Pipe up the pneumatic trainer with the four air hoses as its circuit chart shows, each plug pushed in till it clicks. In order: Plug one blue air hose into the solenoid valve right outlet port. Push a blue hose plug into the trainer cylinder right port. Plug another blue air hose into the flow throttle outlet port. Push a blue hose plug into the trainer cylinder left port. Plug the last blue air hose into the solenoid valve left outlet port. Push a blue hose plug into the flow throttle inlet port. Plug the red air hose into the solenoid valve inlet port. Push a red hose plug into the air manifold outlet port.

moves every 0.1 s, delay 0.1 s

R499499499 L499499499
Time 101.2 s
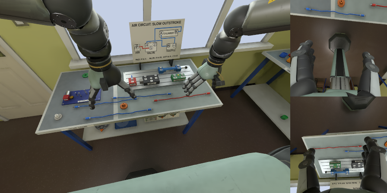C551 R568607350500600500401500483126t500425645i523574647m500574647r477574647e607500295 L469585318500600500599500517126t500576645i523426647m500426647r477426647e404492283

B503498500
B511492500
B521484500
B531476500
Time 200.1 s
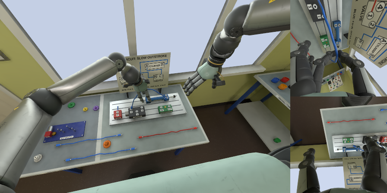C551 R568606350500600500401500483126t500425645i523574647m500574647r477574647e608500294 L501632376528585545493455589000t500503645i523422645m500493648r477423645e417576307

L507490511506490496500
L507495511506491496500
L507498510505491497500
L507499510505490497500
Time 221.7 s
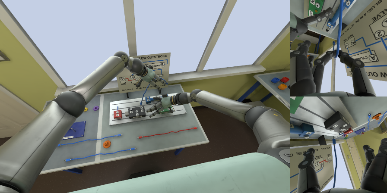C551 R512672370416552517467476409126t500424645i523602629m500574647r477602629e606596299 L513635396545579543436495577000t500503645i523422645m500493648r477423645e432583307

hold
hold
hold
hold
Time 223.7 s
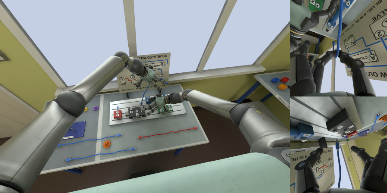C551 R503679377418555517466478408069t500451645i523602629m500537646r477602629e595600306 L513635396545579543436495577000t500503645i523422645m500493648r477423645e432583307

R491503503t500509500m500488500
R490502503501500499500t500509500m500490500
R490502503t500510500m500495500
R490502503t500511500m500497500
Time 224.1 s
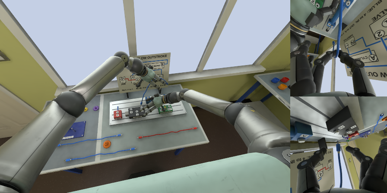C551 R499681378418555518466480408046t500461645i523602629m500524647r477602629e590601307 L513635396545579543436495577000t500503645i523422645m500493648r477423645e432583307

R491502502t500511500m500498500
R490502501t500512500
R490502501t500507498i500499501m500488497r500499501
R490501501t500501500i500501500m500499500r500501500
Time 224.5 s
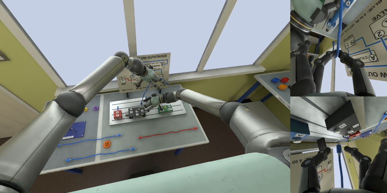C551 R495682380418555518466480408031t500473645i523602629m500522646r477602629e586602309 L513635396545579543436495577000t500503645i523422645m500493648r477423645e432583307

R492500501t500502500m500502501
R494499501
Rt500503500
hold
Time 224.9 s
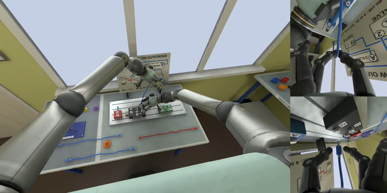C551 R492683381418555518466480408028t500475645i523602630m500521647r477602630e584602310 L513635396545579543436495577000t500503645i523422645m500493648r477423645e433583307

Rt500501500
hold
R500499498
R502500497
R503500496
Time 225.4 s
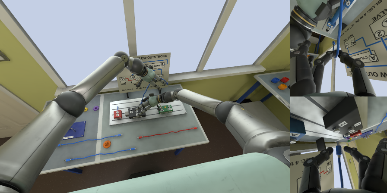C551 R493683381419555518466480408027t500476645i523602630m500521647r477602630e584602310 L513635396545579543436495577000t500503645i523422645m500493648r477423645e433583307

R502499496
hold
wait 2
Rt500503500m500496500
Rt500505500m500494500
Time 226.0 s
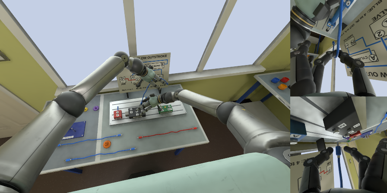C551 R493683380419555518466480408026t500477645i523602630m500521647r477602630e585602309 L513635396545579543436495577000t500503645i523422645m500493648r477423645e433583307

hold
Rt500504500m500494499
Rt500504500m500494499
Rt500504500m500495500
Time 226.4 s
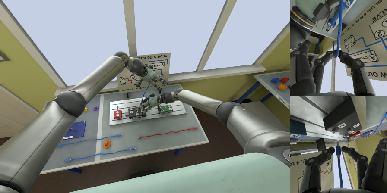C551 R493683380419555518466480408014t500482645i523602630m500514646r477602630e585602309 L513635396545579543436495577000t500503645i523422645m500493648r477423645e432583307

Rt500504500m500496500
Rt500504499i500501499m500494498r500501499
Rt500515494i500498501m500477488r500498501
Rt500524487i500495504m500464476r500495504
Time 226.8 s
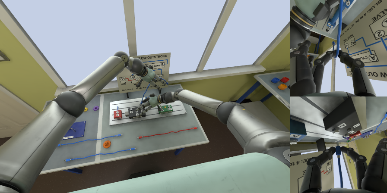C551 R493683380419555518466480408009t500484645i523600631m500511646r477600631e585602309 L513635396545579543436495577000t500503645i523422645m500493648r477423645e432583307

Rt500527484i500493505m500461472r500493505
Rt500528484i500495504m500461472r500495504
Rt500527485i500497502r500497502
Rt500526486i500499501r500499501
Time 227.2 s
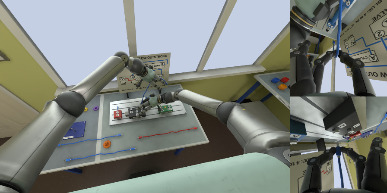C551 R493683380419555518466480408007t500486644i523591639m500510646r477591639e585602309 L513635396545579543436495577000t500503645i523422645m500493648r477423645e432583307

Ri500499501r500499501
Ri500497502r500498502
Ri500498501r500498501
hold
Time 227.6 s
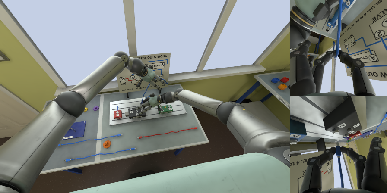C551 R493683380419555518466480408007t500486644i523587641m500510646r477588640e585602309 L513635396545579543436495577000t500503645i523422645m500493648r477423645e432583307

Rr500499501
Rr500497502
hold
Rr500499500
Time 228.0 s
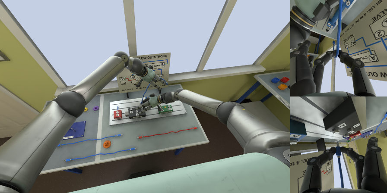C551 R493683380419555518466480408007t500486644i523584643m500510646r477586642e585602309 L513635396545579543436495577000t500503645i523422645m500493648r477423645e432583307

hold
Rr500499500
Rr500496502
hold
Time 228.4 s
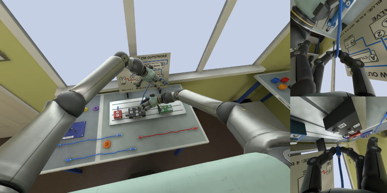C551 R493683380419555518466480408007t500486644i523584643m500510646r477584642e585602309 L513635396545579543436495577000t500503645i523422645m500493648r477423645e432583307

Rr500496502
hold
hold
Rr500497501
hold
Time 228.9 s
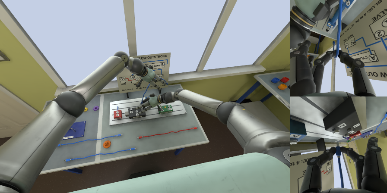C551 R493683380419555518466480408007t500486644i523584643m500510646r477578645e585602309 L513635396545579543436495577000t500503645i523422645m500493648r477423645e432583307

hold
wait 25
R500499498501500499500 L498499497
R500500498501500498500 L498500496
R500501497502501496500 L497501495
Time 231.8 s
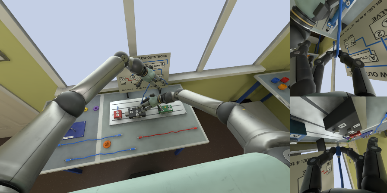C551 R494683380419556518466481408007t500486644i523584643m500510646r477578645e586602309 L513635395545579543436495577000t500503645i523422645m500493648r477423645e432583307

R499501496503501495500 L497501494
R499502496503501495500 L497501493
R499502496503501496500 L497501493
R500501496503501496500 L496501494
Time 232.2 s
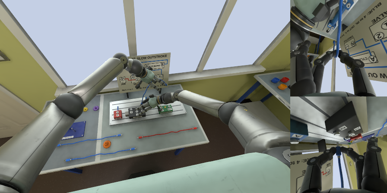C551 R494684379423560521464486408007t500486644i523584643m500510646r477578645e587602308 L512636393545579543436495577000t500503645i523422645m500493648r477423645e430585306

R500501496503501495500 L495501494
R499501497503501495500 L496501494
R499502497503501496500 L497501494
R500502497503501496500 L497500495
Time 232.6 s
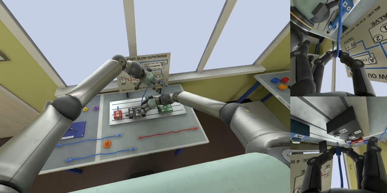C551 R494686378428564525462493408007t500486644i523584643m500510646r477578645e589602307 L511637392545579543436495577000t500503645i523422645m500493648r477423645e428586305

R500501497 L497500496
R500499498501500499500
hold
hold
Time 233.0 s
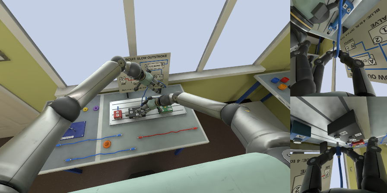C551 R494686378430566527461496408007t500486644i523584643m500510646r477578645e589602307 L510638391545579543436495577000t500503645i523422645m500493648r477423645e427587305

hold
hold
hold
hold
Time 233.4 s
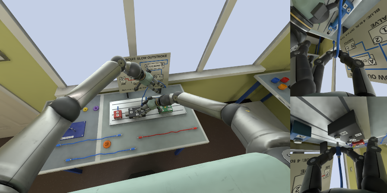C551 R494686378430566527461496408007t500486644i523584643m500510646r477578645e589602307 L510637391545579543436495577000t500503645i523422645m500493648r477423645e427587305

hold
hold
hold
hold
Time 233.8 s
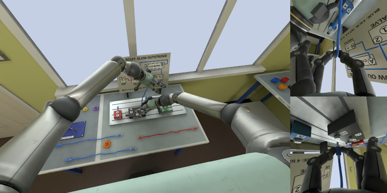C551 R494686378430566527461496408007t500486644i523584643m500510646r477578645e589602307 L510637391545579543436495577000t500503645i523422645m500493648r477423645e427587305

hold
hold
hold
hold
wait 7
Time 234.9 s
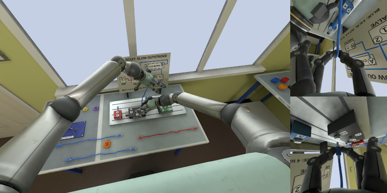C551 R494686378430566527461496408007t500486644i523584643m500510646r477578645e589602307 L510637391545579543436495577000t500503645i523422645m500493648r477423645e427587305

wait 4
R498501498m500460471 L499500498
R497503498 L499501498
R498503498 L499502498
R499503499 L499502499
R499502499
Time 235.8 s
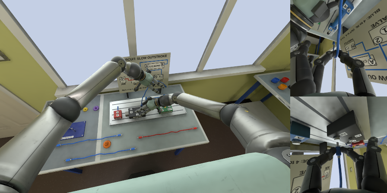C551 R494688378430566527461496408007t500486644i523584643m500510646r477578645e588603307 L510638391545579543436495577000t500503645i523422645m500493648r477423645e427587305

R499501499 L500501498
R500501499 L499501498
R500502498 L499501498
R499502498
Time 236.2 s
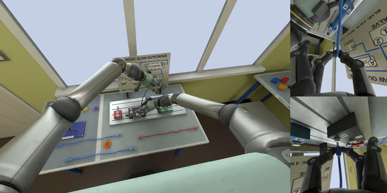C551 R494689378430566527461496408007t500486644i523584643m500510646r477578645e588604307 L510639391545579543436495577000t500503645i523422645m500493648r477423645e427588305

R499501499 L499501498
R499501499
R499501498
R499501498 L499500499
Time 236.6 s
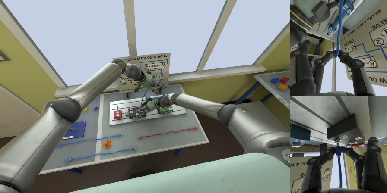C551 R494689378430566527461496408007t500486644i523584643m500510646r477578645e587604307 L510640391545579543436495577000t500503645i523422645m500493648r477423645e427588305

R499502498
L499500498
hold
hold
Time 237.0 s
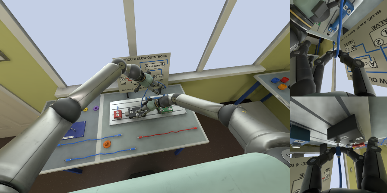C551 R494690378430566527461496408007t500486644i523584643m500510645r477578645e587604307 L510641391545579543436495577000t500503645i523422645m500493648r477423645e427588305

hold
hold
hold
hold
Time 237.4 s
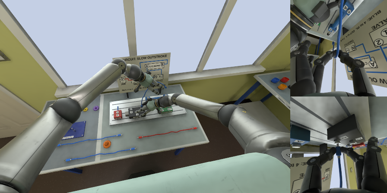C551 R494690378430566527461496408007t500486644i523584643m500510645r477578645e587604307 L510641391545579543436495577000t500503645i523422645m500493648r477423645e427588305

hold
hold
hold
hold
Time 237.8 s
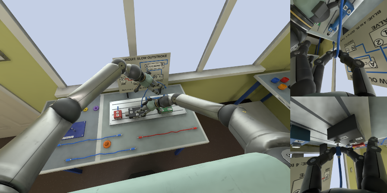C551 R494690378430566527461496408007t500486644i523584643m500510645r477578645e587604307 L510641391545579543436495577000t500503645i523422645m500493648r477423645e427588305

hold
hold
hold
R499502498 L499500499
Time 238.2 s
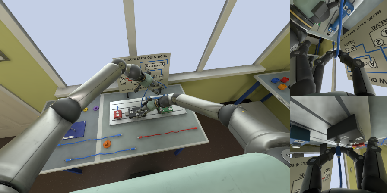C551 R494690378430566527461496408007t500486644i523584643m500510645r477578645e587604307 L510641391545579543436495577000t500503645i523422645m500493648r477423645e427588305

R499503498 L499501499
R500503498
R499503499 L499501498
R499503499 L499501498
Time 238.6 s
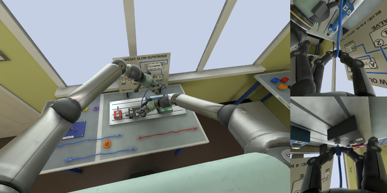C551 R493691378430566527461496408007t500486644i523584643m500510645r477578645e586604307 L510641391545579543436495577000t500503645i523422645m500493648r477423645e427588304

R499503498 L499501499
R500504498 L499501499
R500505498
R499505498 L499501499
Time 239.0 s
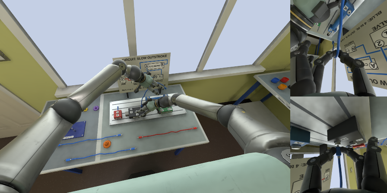C551 R493691378429565527461496408007t500486644i523584643m500510645r477578645e586605307 L510642391545579543436495577000t500503645i523422645m500493648r477423645e427589305

R499505498
R500506498 L499501499
hold
R499506498
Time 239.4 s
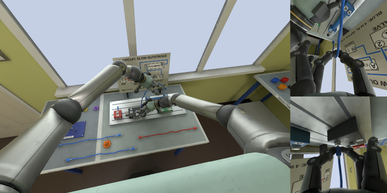C551 R493691378429565527461496408007t500486644i523584643m500510645r477578645e586605308 L510643391545579543436495577000t500503645i523422645m500493648r477423645e427589305

hold
hold
hold
hold
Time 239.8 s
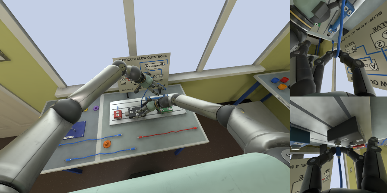C551 R493691379429565527461496408007t500486644i523584643m500510645r477578645e585605308 L510643391545579543436495577000t500503645i523422645m500493648r477423645e427589305

hold
L499500500
hold
L499499500
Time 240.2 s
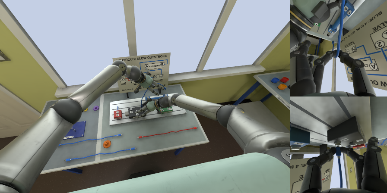C551 R493691379429565527461496408007t500486644i523584643m500510645r477578645e585605308 L510643391545579543436495577000t500503645i523422645m500493648r477423645e428589305

hold
hold
hold
hold
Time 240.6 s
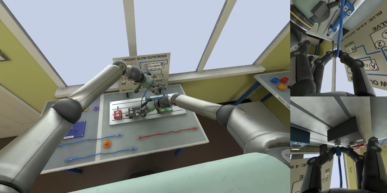C551 R493691379429565527461496408007t500486644i523584643m500510645r477578645e585605308 L510643392545579543436495577000t500503645i523422645m500493648r477423645e428589305

hold
hold
hold
hold
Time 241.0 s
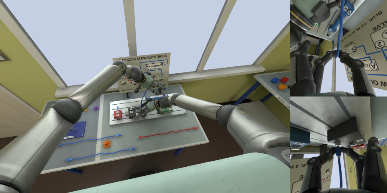C551 R493691379429565527461496408007t500486644i523584643m500510645r477578645e585605308 L510643392545579543436495577000t500503645i523422645m500493648r477423645e428589305

hold
hold
hold
hold
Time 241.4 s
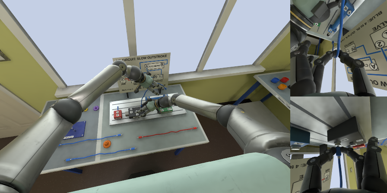C551 R493691379429565527461496408007t500486644i523584643m500510645r477578645e585605308 L510643392545579543436495577000t500503645i523422645m500493648r477423645e428589305

hold
hold
hold
hold
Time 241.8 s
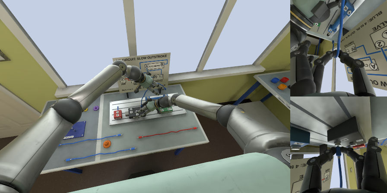C551 R493691379429565527461496408007t500486644i523584643m500510645r477578645e585605308 L510643392545579543436495577000t500503645i523422645m500493648r477423645e428589305

hold
hold
hold
R500506498
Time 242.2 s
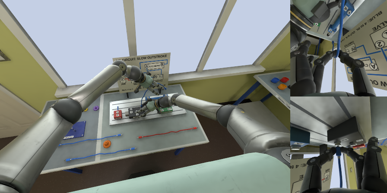C551 R493691379429565527461496408007t500486644i523584643m500510645r477578645e585605308 L510643392545579543436495577000t500503645i523422645m500493648r477423645e428589305

R500507498
R500508498t500525487
R500509498
hold
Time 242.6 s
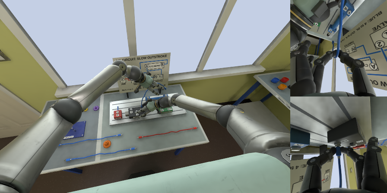C551 R493692378429565527461496408007t500486644i523585643m500510645r477578645e585605308 L510643391545579543436495577000t500503645i523422645m500493648r477423645e428589305

R500507498
hold
hold
hold
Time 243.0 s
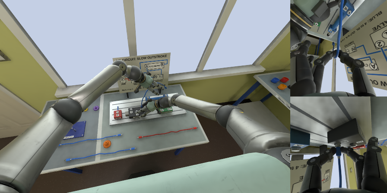C551 R493692379429565527461496408007t500486644i523585643m500510645r477578645e585605308 L510643392545579543436495577000t500503645i523422645m500493648r477423645e428589305

hold
hold
hold
R499504498
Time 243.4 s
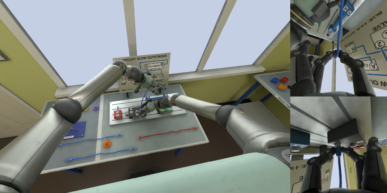C551 R493692379429565527461496408007t500486644i523585643m500510645r477578645e585605308 L510643392545579543436495577000t500503645i523422645m500493648r477423645e428589305

R499501498
R499499498
R499497498
R499496498
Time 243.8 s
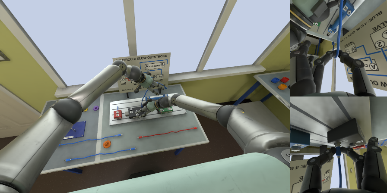C551 R494692378430566527461496408007t500486644i523585643m500510645r477578645e586605307 L511643391545579542436495577000t500503645i523422645m500493648r477423645e428589304

R499495499
R499495499
R499494499
hold
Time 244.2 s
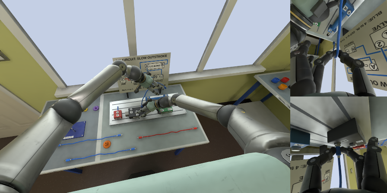C551 R494692377430566527461496408007t500485644i523585643m500510645r477578645e586605306 L511643391545579542436495577000t500503645i523422645m500493648r477423645e428589304

hold
hold
hold
hold
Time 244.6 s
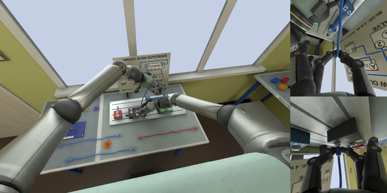C551 R494691377430566527461496408007t500485644i523585643m500510645r477578645e586604306 L510643391545579542436495577000t500503645i523422645m500493648r477423645e428589304

hold
R500498499t500520491i500503498m500468480
R500500499t500507498i500501499m500488495
Rt500499500i500501500m500500501
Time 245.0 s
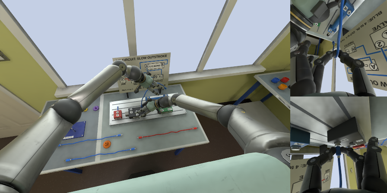C551 R493691378430566527461496408008t500485644i523584643m500511646r477578645e586605307 L510643391545579543436495577000t500503645i523422645m500493648r477423645e427589304

Rm500501500
Rt500499499i500502499
Rm500500499
Rt500497500i500502499m500502499r500503499
